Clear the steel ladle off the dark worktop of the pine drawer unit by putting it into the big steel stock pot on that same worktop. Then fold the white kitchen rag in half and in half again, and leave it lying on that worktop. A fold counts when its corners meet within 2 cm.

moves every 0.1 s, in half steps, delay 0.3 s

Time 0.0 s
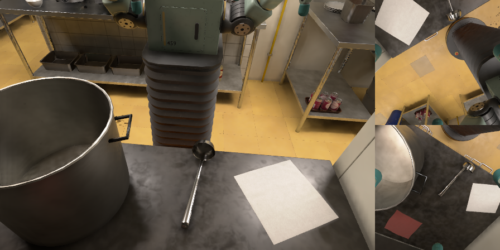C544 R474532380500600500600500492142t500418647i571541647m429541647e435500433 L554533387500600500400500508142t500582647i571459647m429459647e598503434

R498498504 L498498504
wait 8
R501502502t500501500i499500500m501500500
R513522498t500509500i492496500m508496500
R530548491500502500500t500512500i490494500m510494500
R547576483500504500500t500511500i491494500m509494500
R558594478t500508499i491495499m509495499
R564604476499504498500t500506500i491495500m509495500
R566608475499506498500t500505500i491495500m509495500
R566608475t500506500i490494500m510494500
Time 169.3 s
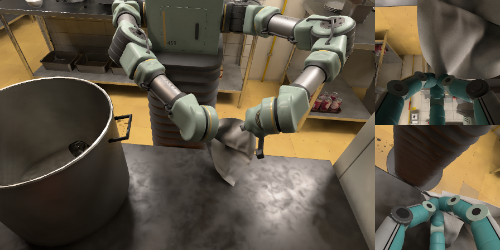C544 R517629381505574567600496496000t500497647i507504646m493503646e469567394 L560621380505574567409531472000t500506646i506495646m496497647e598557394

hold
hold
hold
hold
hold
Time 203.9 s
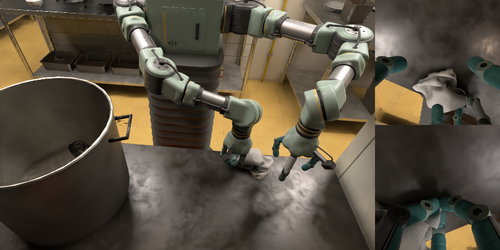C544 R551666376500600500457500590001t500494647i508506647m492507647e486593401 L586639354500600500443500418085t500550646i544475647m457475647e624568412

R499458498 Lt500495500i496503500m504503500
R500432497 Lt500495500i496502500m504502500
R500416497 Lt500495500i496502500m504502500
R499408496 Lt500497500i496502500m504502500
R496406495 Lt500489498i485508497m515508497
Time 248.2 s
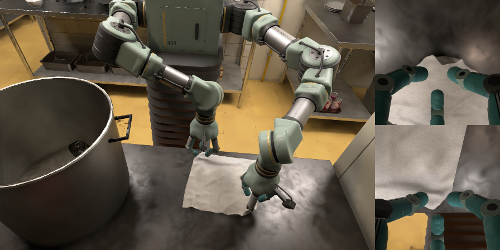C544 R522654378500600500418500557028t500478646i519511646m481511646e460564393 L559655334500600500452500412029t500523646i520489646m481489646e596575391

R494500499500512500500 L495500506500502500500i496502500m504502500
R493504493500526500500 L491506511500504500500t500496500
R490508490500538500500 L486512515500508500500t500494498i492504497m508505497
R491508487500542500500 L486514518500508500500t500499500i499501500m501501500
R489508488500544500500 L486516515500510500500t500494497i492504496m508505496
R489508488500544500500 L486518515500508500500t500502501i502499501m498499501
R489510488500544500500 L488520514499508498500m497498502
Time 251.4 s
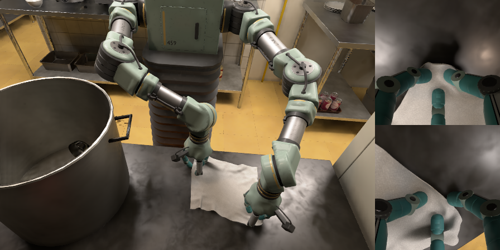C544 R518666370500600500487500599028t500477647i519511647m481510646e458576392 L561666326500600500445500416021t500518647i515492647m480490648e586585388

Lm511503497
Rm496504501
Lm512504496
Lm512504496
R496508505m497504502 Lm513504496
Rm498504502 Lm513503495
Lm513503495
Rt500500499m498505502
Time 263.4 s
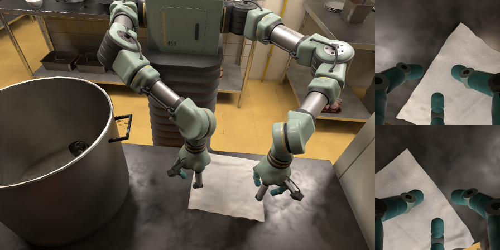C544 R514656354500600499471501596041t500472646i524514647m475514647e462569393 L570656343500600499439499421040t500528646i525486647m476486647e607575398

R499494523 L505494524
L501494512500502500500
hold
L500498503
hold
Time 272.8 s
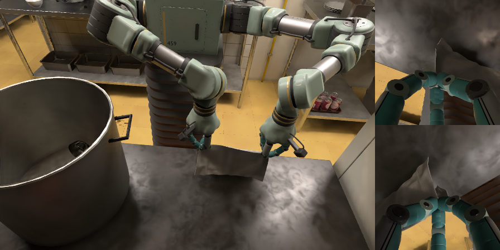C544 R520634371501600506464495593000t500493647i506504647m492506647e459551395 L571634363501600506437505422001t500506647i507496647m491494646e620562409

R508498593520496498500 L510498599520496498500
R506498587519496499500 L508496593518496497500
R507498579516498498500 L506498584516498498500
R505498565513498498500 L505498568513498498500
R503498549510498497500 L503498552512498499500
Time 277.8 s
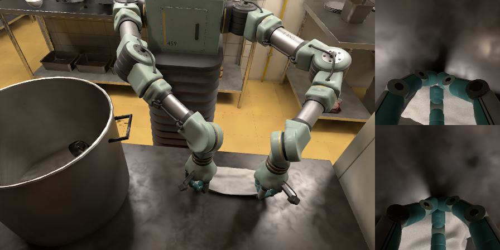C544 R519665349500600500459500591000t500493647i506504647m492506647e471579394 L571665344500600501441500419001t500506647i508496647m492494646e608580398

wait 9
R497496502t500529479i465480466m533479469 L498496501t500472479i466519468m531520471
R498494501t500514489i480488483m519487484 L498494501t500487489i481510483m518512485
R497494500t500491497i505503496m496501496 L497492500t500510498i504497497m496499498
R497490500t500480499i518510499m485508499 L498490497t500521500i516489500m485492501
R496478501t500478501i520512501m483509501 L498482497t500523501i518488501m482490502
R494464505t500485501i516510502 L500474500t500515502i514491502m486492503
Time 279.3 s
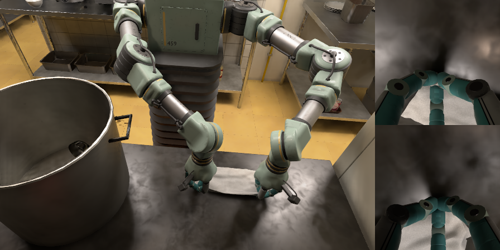C544 R519665349500600500459500591001t500493647i506503647m491506647e471579394 L571665344500600500441500419001t500507647i508497647m492494645e608580399

R490458517t500496501i506504501m494503501 L502464506t500504501i506497501m494497501
R488458531500502500500 L505462514i501499500m499500500
R487470544i499500500 L509466523t500498500
R487480551t500501500 L512474531500502500500
R487490551m501500500 L511482532
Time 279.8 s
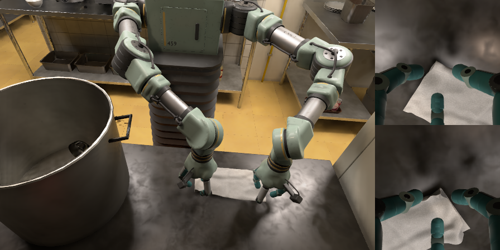C544 R519660349500600500459500591042t500471646i525514646m475514646e469575394 L571661343500600500441500419042t500530647i525486646m475486647e609578399

R490492544 L511488529
R492494530 L505494521
hold
hold
R497498502
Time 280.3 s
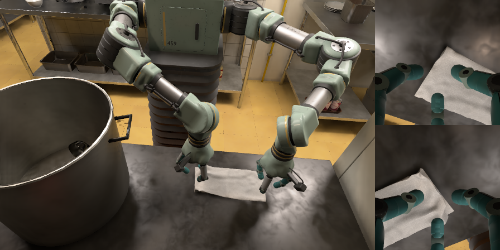C544 R516656359500600500460500591041t500472647i525515646m476514646e461567393 L573656349500600500441500420040t500528647i525486646m475486646e614574403

hold
R498498504500502500500
R500498507500512500500
R505498511500524500500
R508498514500534500500
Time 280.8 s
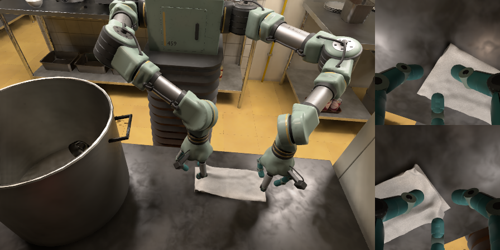C544 R516656360500600500460500591040t500472647i525515646m476514646e460566393 L574656350500600500441500420040t500528647i525486646m475486646e615574403

R512498516500540500500
R510498517500544500500
R510498517500544500500
R510498517500544500500
R510498517498544501500
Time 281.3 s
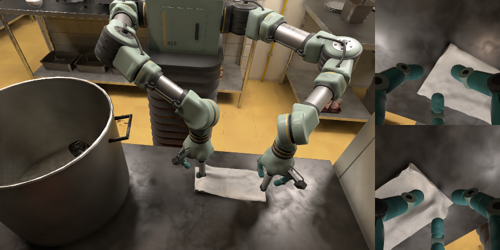C544 R517656362500600500477500597040t500472647i525515646m476514646e461566393 L574656350500600500441500420040t500528647i525486646m475486646e615574403

R510498517498544501500
R510498517499544498500
R512498516499546498500
R510498517500546500500
R510500517500544500500
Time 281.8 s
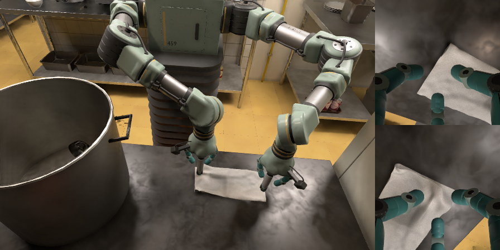C544 R520656365499600500512500599040t500472647i525515646m476514646e463566393 L574656350500600500441500420040t500528647i525486646m475486646e615574403

R510500517500544500500
R510498517500544500500e512498503
R510498517500544500500
R510498517500544500500
R510498517500544500500
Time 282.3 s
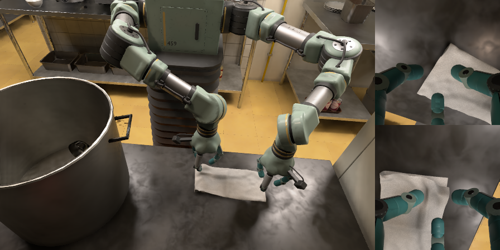C544 R523656369500600500546500589040t500472647i525515646m476514646e464566393 L574656350500600500441500420040t500528647i525486646m475486646e615574403

R512498516500544500500
R512500516500544500500
R510502517499546498500
R508506514499542498500
R507518513500532500500
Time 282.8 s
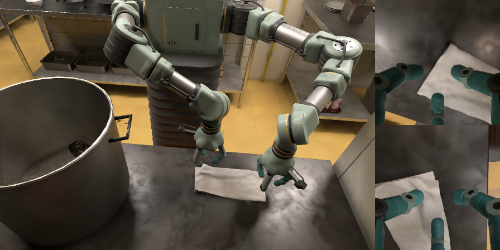C544 R526657372499600500573500568040t500472647i525515646m476514646e467566394 L574656350500600500441500420040t500528647i525486646m475486646e615574403

R504530509500520500500
R502534506
R501528504
R501520502
R501518502
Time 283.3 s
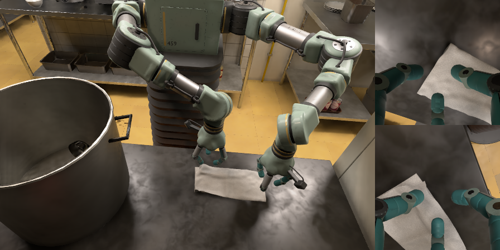C544 R528660374499600500589500545040t500472647i525515646m476514646e469568394 L574656350500600500441500420040t500528647i525486646m475486646e615574403

R500518500
R501516502
R500510503
R500508503m499500501
hold
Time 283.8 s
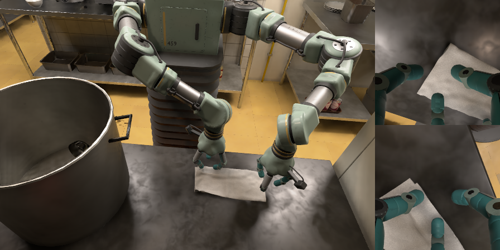C544 R529666374500600500590500544040t500472647i525515646m476514646e470573394 L574656350500600500441500420040t500528647i525486646m475486646e615574403

Rm498500501
hold
hold
R498490504m497501501 L481498487500488500500
R500472503t500499501m497501502 L460498472500476500500
R514456499m497501501 L438500458500466500500
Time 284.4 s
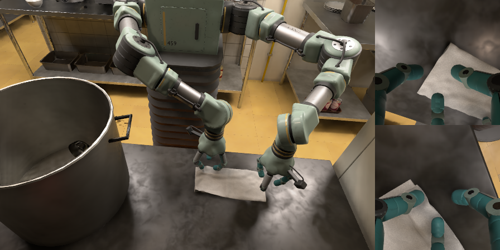C544 R529666374499600499590501543039t500472646i525515646m477514646e471573394 L574656350500600500441500420040t500528647i525486646m475486646e615574403

R529448496m499500500 L427502457500460500500
R548460495m501500499 L418502465500456500500
R560478494t500501499 L415502478500454500500
R560490494m501500500 L417504494499458498500
R554496496e553540516 L422504502499462498500
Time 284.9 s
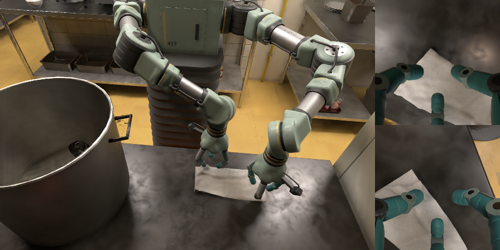C544 R532661373500600500590500544042t500471647i525515646m474514647e472570395 L565657343500600500456500410040t500528647i525486646m475486646e606576397

R541496495 L436502504499470498500
R529498496 L449502505500476500500
R516498498e519530509 L469500505
hold
hold
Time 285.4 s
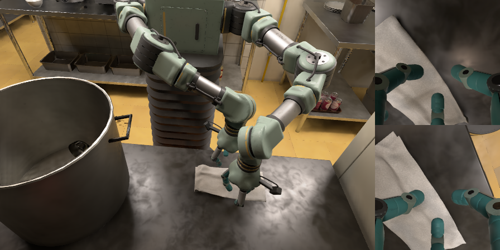C544 R544658372499600500590500544040t500472646i525515646m475514647e484574398 L548658340500600500486500401040t500528647i525486646m475486646e593579390

hold
hold
hold
hold
R498510501 L500510503500498500500
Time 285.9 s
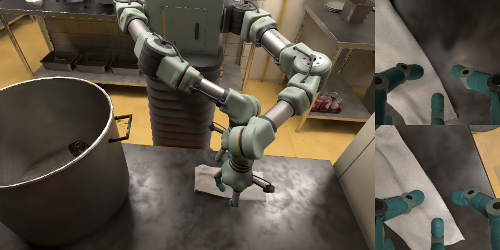C544 R547658371500600500590500544040t500472646i525515646m476514647e486577399 L544658340500600500492501400040t500528647i525486646m475486646e591579389

R497522500497502500500 L499524506
R497534500 L500534507
R497534500e502540506 L499534506502500499500
R497530502e499544506 L501528504
R497524502499500498500 L498522504
L498512504
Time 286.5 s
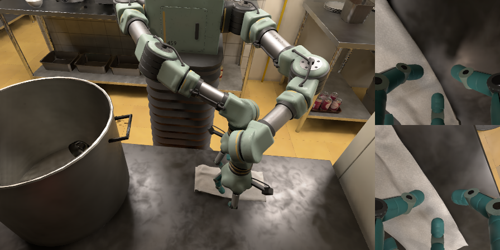C544 R547663370500600499590501543040t500472646i525515646m476514647e486579399 L544663341500600501493501400040t500528647i525486646m475486646e590582389

R498504504
hold
Rt500499500 Lm500499501
Rt500499501 Li499500501
Rt500503500i497498500m503498500 Lt500496500i497501501m502501501
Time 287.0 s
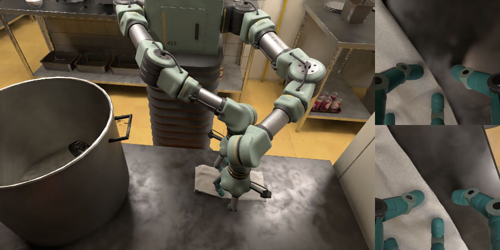C544 R547666370500600498590500543040t500473646i525514646m476514646e486585399 L544666341500600501493501400040t500528647i525486646m476486646e589584389

R497502502i496498500m504498500 Lt500495500i496502501m503502501
R497502500498500501500t500504500i496498500 L499504506t500495500i496502500m504502500
Rt500504500i496498500m504498500 L500504507t500495500i495503500m504502500
R497502500i496498500m503498500 L500504507503500500500t500495500i495503500m504502500
R497502500t500504500i496498500m503498500 L500504507t500495500m504502500
R496502498497500500500i496498500m503498500 L499504508t500495500i496502500m504502500
Rt500504500i496498500m503498500 Lt500495500i496502500m504502500
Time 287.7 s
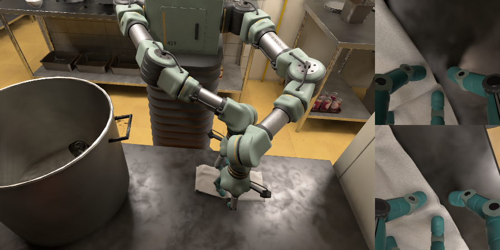C544 R547666370500600498590501543031t500476646i521512646m480512646e486585400 L544666341500600502493502400030t500522647i521488646m479488646e589584389

R496502498t500503501i497498501m503498501 L499502508502500499500t500495500m504502501
R496502498t500503501i497498501m503498501 L499502508t500495500i497501501
R498502497497500500500t500504500i496498500m504498500 L499504508504500499500t500495500i496502501m504502501
R498502497496500501500t500505500i495497500m504497500 L500504507t500495500i496502500m504502500
Rt500505500m504497500 L500504507504500499500t500495500i495502500m505502500
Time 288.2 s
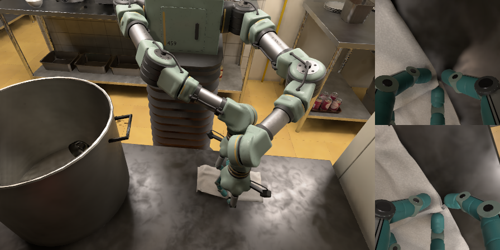C544 R547666369500600496590502543020t500482646i515509646m484509646e486585400 L544666342500600503493503400016t500514647i515492646m485492646e590584389

R497502500t500504500i496497500m504497500 L500504507t500495500i495502500m505502500
R497502500497500500500t500504500i496497500m504497500 L499504508504500499500t500494500m505502500
Rt500505500i495497500m505497500 Lt500493499m505502499
Rt500505500i495497500 Lt500498499i499501499m506503499
Rt500501499i494497499m502499499 L500506507m507503499
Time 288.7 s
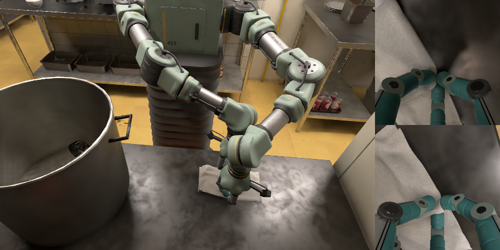C544 R547666368500600494590503543008t500489646i510506647m489506647e486585400 L544666343500600505493505400004t500507647i511494647m490495647e589584389

Rt500508496i490495495m510494495 Lt500497498i497502498m504501498
Rt500520489i477486483m524486483 Lt500484492i483510490m515508490
R497504500t500530481i467480470m535480470 Lt500474484i470517478m527514477
Rt500532478i464479465m536478465 Lt500468476i463522466m535519465
Rt500531478i465479465
